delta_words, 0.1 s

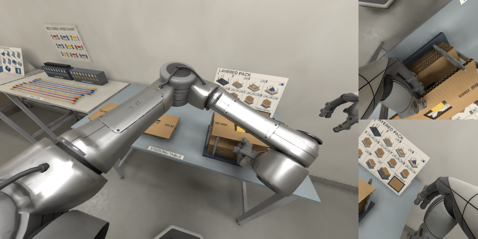R 547 291 319, 1 100 8, 33 -8 94, 56, tips 13 15 134, 26 87 135, 7 87 135, -11 43 71. L 268 405 310, 32 12 94, 5 -99 11, 2, tips 17 -38 134, 25 -56 135, 7 -56 134, -11 -47 60. Base. Head 14 41. Camera 554, 0 66 75, 100 0 0

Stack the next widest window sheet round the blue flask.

R right 0 tipaway 0 open 1t500500500i500500500m500499500r500500500 L left 1 down 26 away 1 tipnear 1 close 2t498478491i498507497m499506498r500500500 E499500
